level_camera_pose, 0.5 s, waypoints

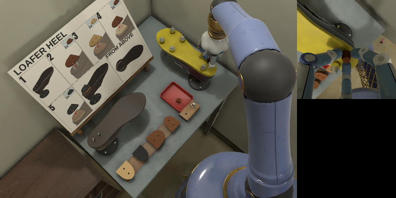R 175 849 518, 1 100 -1, 81 -1 -58, 19, tips 0 -18 146, 15 9 146, -16 9 146. Base. Camera 1008, -5 92 40, 100 5 0
R544712380501600499581499442019t500500500i500500500m500500500 B500500500

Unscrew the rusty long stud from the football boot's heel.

R544712380501600499589499455000t500506498i492495497m508495497
